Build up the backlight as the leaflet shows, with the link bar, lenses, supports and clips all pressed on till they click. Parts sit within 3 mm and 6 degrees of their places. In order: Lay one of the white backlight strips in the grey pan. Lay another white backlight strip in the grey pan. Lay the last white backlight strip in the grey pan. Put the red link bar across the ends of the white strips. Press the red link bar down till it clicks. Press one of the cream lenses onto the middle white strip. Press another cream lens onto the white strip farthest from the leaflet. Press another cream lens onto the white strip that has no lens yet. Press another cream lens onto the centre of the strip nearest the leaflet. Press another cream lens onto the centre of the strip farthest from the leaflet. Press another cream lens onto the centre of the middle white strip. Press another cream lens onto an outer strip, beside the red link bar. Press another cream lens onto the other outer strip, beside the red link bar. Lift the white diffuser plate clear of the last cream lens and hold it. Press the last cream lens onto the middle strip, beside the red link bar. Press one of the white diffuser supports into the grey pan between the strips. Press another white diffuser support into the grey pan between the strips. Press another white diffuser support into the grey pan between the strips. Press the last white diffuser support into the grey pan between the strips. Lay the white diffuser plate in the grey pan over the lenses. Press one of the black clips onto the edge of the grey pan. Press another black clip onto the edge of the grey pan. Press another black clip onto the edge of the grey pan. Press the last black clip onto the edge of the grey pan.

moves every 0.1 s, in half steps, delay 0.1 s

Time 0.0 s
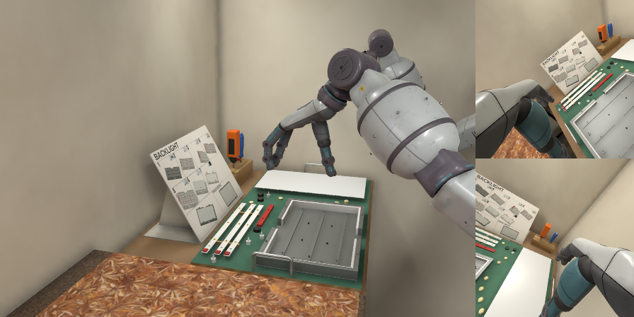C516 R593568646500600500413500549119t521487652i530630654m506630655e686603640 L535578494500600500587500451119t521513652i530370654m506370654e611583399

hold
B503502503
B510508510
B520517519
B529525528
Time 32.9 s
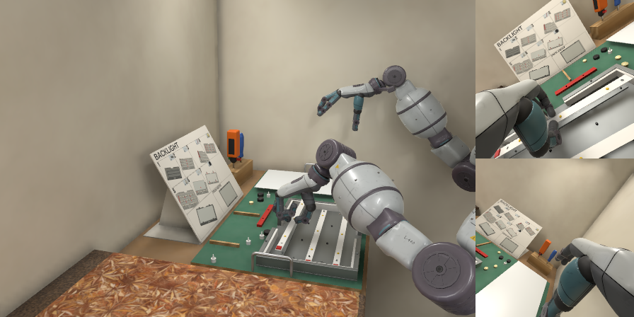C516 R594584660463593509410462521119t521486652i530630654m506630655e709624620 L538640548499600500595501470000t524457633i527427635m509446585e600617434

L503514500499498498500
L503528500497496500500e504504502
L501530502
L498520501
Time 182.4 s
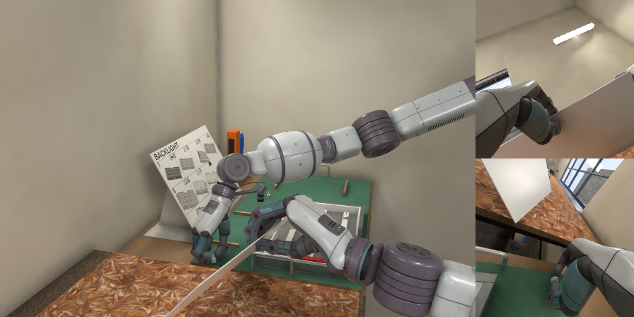C516 R480648509500600500435500424006t524539633i526577635m509555592e600577565 L508590424427550547542587473000t521454652i530438653m505437653e663599357

Rt500504500i501496500
Rt500505500i501495500
Ri501495500
Rt500504500i500495500
Ri500495500
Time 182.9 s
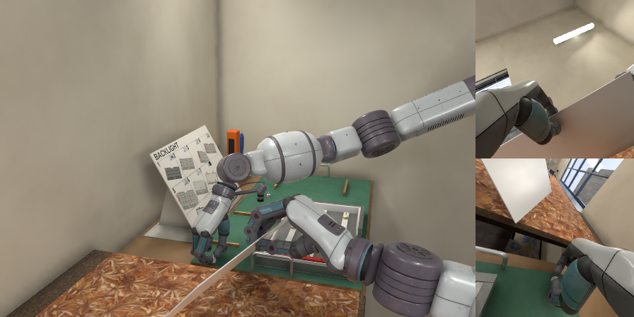C516 R480648509500600500435500424000t524543633i527573636m509555592e600577565 L508590424427550547542587473000t521454652i530438653m505437653e663599357

Rt500499499i500499499
Rt501501498i501498498m500500499
Rt501502498i501497498m500499496
R500498500t500504499
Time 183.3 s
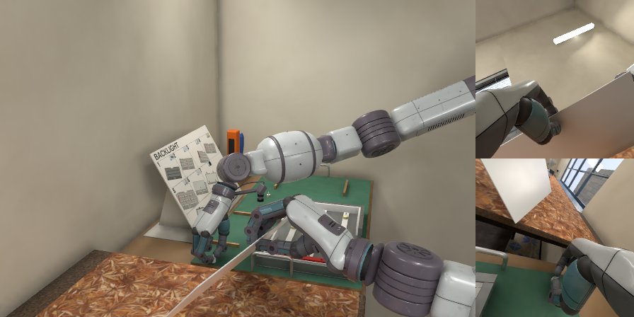C516 R480648509500600500435500424000t524543633i527571635m509555592e600577565 L508590424427550547542587473000t521454652i530438653m505437653e664599357

R500490500t500504498i500496498m500500496
R500474500t500505498i500495498m500500496e496484522
R500454500t501506498m500500496e492466537
R516442506i501494497m500500496e501470563
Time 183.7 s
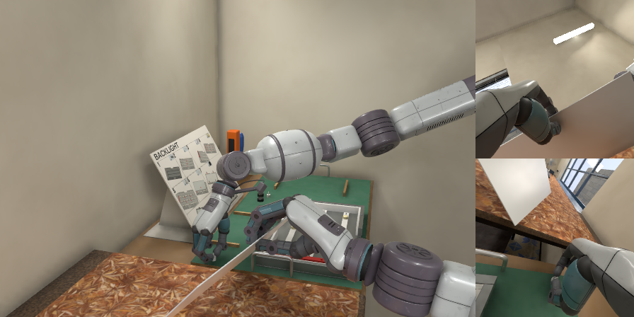C516 R480646509500600500435500424000t524543633i527571635m509554587e600575567 L508590424427550547542587473000t521454652i530438653m505437653e663599357

R545446512t501506497i501494497m500500496e519492592
R575464520e538516613
R597478527m500500497e551526621
R607488530e561532614
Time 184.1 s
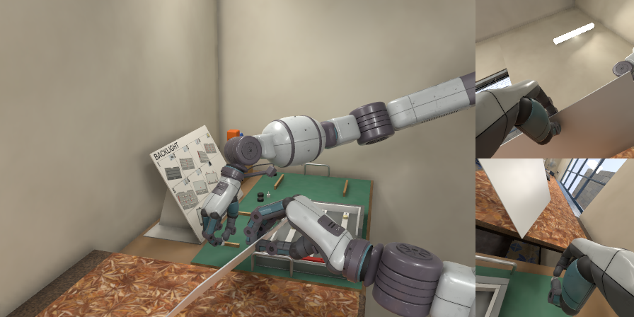C516 R488635511499600501435500424000t524543633i527571636m509554582e603573585 L508590424427550547542587473000t521454652i530438653m505437653e664600357

R610496530m500501498e566540598
R610500530e569536588
R610500530e569526584
R608498532e568516579
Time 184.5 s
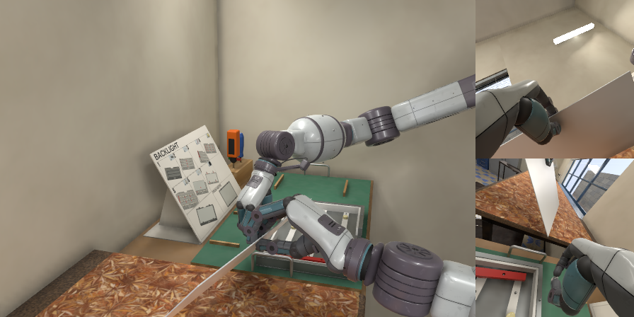C516 R511634518499600500435500424000t524543633i527571636m509555580e617580607 L508590424427550547542587473000t521454652i530438653m505437653e664600357

R608502529e567514575
R607504530
R607504530
R606506528
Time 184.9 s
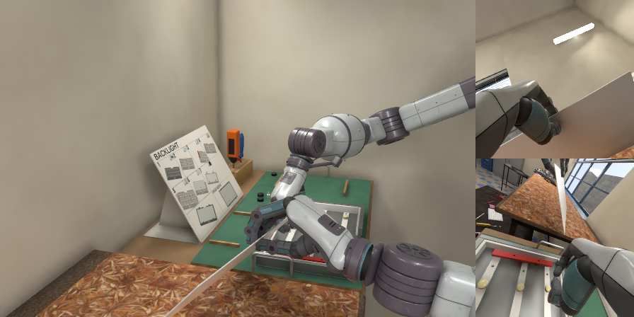C516 R534634524499600500435499424000t524543633i527571636m509555579e631583624 L508590424427550547542587473000t521454652i530438653m505437653e664600357

R606512528
R591524524
R562536518
R531534510
